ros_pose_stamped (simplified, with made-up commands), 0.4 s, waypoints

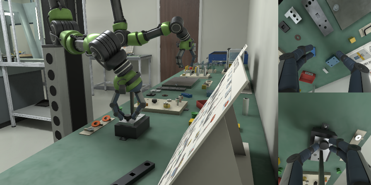R 576 -333 72, -11 6 -99, -87 -50 7, 24, tips 0 -22 145, 12 19 146, -12 18 145. L 501 348 165, 0 0 -100, 50 87 0, 60, tips 0 39 146, 12 -38 146, -12 -38 146. Base. Camera 1012 -900 313, -55 81 -23, 83 56 -3
right_pose: {position: {x: 0.5761, y: -0.3330, z: 0.0715}, orientation: {x: 0.863, y: -0.502, z: -0.061, w: 0.003}}
right_gripper: {position: 0.0240}
right_thumb: {thumb_x: 0.0000, thumb_y: -0.0224, thumb_z: 0.1448}
right_index: {index_x: 0.0115, index_y: 0.0189, index_z: 0.1457}
right_middle: {middle_x: -0.0115, middle_y: 0.0185, middle_z: 0.1453}
left_pose: {position: {x: 0.5014, y: 0.3481, z: 0.1653}, orientation: {x: 0.256, y: 0.967, z: 0.001, w: 0.000}}
left_gripper: {position: 0.0599}
left_thumb: {thumb_x: 0.0000, thumb_y: 0.0393, thumb_z: 0.1457}
left_index: {index_x: 0.0115, index_y: -0.0377, index_z: 0.1464}
left_middle: {middle_x: -0.0115, middle_y: -0.0377, middle_z: 0.1464}
base: {forward: 0.0000, left: 0.0000, turn_left: 0.000}

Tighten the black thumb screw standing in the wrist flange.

right_pose: {position: {x: 0.5776, y: -0.3326, z: 0.0714}, orientation: {x: 0.966, y: -0.250, z: -0.057, w: 0.014}}
right_gripper: {position: 0.0205}
right_thumb: {thumb_x: 0.0000, thumb_y: -0.0195, thumb_z: 0.1441}
right_index: {index_x: 0.0115, index_y: 0.0144, index_z: 0.1456}
right_middle: {middle_x: -0.0115, middle_y: 0.0144, middle_z: 0.1457}
left_pose: {position: {x: 0.5010, y: 0.3485, z: 0.1655}, orientation: {x: 0.256, y: 0.967, z: 0.001, w: 0.000}}
left_gripper: {position: 0.0598}
left_thumb: {thumb_x: 0.0000, thumb_y: 0.0387, thumb_z: 0.1453}
left_index: {index_x: 0.0115, index_y: -0.0380, index_z: 0.1464}
left_middle: {middle_x: -0.0115, middle_y: -0.0380, middle_z: 0.1464}
base: {forward: 0.0001, left: 0.0000, turn_left: 0.000}
